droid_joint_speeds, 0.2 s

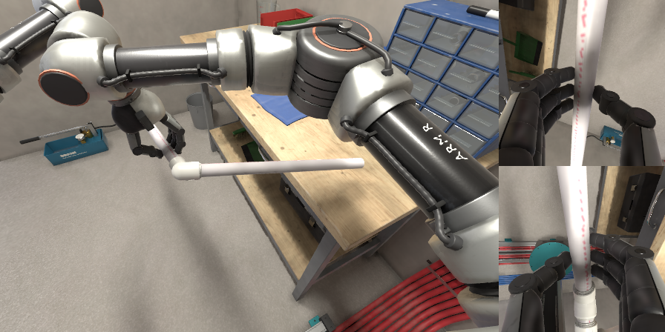R joints 102 -14 -90 78 96 -101 150, 524 149 1021, 11 -19 -98, 51 -83 22, 19, tips 0 -20 144, 23 16 147, 0 16 147, -23 16 146. L joints 92 30 -78 60 92 -91 -28, 763 295 1018, 11 -19 -98, -51 83 -22, 18, tips 0 21 144, 23 -15 147, 0 -15 146, -23 -15 147. Torso joints 651. Base. Head -5 48. Camera 129 -8 1380, 67 -6 -74, -9 -100 0

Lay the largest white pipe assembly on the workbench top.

[0.00, 0.00, 0.00, 0.00, 0.00, 0.00, 0.00, 0.97, 0.000, 0.000, 0.000, 0.000, 0.000, 0.000, 0.000, 0.000, 0.000, 0.000, 0.000, 0.000, 0.00, -0.01, 0.00, -0.01, 0.00, 0.00, 0.00, 0.97, 0.000, 0.000, 0.000, 0.000, 0.000, 0.000, 0.000, 0.000, 0.000, 0.000, 0.000, 0.000, 0.000, 0.099, -0.258, -0.19, 0.00, 0.00]
